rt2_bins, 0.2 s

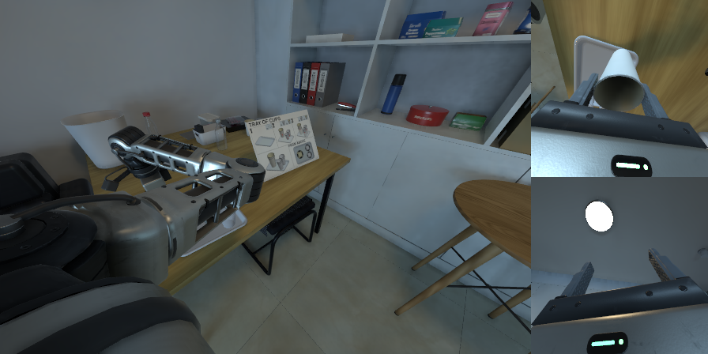R 84 -425 902, 23 -2 97, -50 -86 10, 97. L 241 555 157, 11 3 -99, 21 98 6, 72. Base. Head 38 35. Camera 109 54 537, 65 50 -57, 62 -79 0

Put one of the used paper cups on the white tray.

0 128 128 128 128 128 128 30 140 112 123 121 117 135 90 128 128 128 128 128
